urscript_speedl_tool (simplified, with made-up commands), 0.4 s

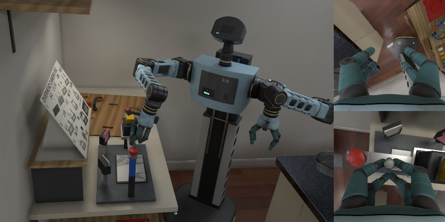R -62 722 1116, -32 94 -9, -29 0 96, 10, tips 18 -13 129, 19 13 130, -19 5 130, -19 -5 130. L 469 699 1128, 0 100 0, -89 0 46, 60, tips 19 38 131, 19 -38 131, -19 -37 131, -19 38 131. Base. Camera 978, 4 46 89, 100 -9 0

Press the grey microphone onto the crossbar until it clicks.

right: speedl(in_tool([-0.003, 0.001, 0.008, 0.00, 0.00, 0.00]), a=5)
right: rq_move(254)
right: set_thumb([0.000, 0.000, 0.000])
right: set_index([0.000, 0.000, 0.000])
right: set_middle([0.000, 0.000, 0.000])
right: set_ring([0.000, 0.000, 0.000])
left: speedl(in_tool([0.000, 0.000, 0.000, 0.00, 0.00, 0.00]), a=5)
left: rq_move(117)
left: set_thumb([0.000, 0.000, 0.000])
left: set_index([0.000, 0.000, 0.000])
left: set_middle([0.000, 0.000, 0.000])
left: set_ring([0.000, 0.000, 0.000])
set_base([0.000, 0.000, 0.000])
